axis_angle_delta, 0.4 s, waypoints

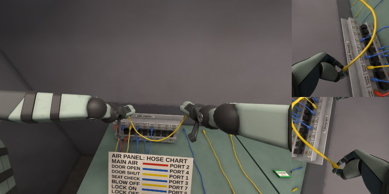R 505 -162 1251, 45 -42 -79, 77 63 10, 2, tips 14 29 104, 14 51 105, 6 38 52, -9 37 47. L 516 152 1192, 41 33 -85, -71 71 -6, 2, tips 13 -30 105, 13 -52 105, 6 -38 53, -9 -36 47. Base. Camera 142 9 1598, 81 9 -58, 11 -99 0

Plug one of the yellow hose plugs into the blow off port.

right position: -0.2 5.3 3.6; rotation: -0.15 -0.34 0.93 15.3; gripper: 0.0; thumb: 0.1 1.0 -0.3; index: 0.1 -1.0 -0.3; middle: 0.0 0.0 0.0; ring: 0.0 0.0 0.0
left position: 1.1 -4.4 -7.1; rotation: -0.20 0.23 -0.95 27.6; gripper: 0.1; thumb: 0.1 -1.1 -0.3; index: 0.1 1.0 -0.3; middle: 0.0 0.1 0.1; ring: 0.0 0.0 0.0
base: 0.0 0.0 0.0
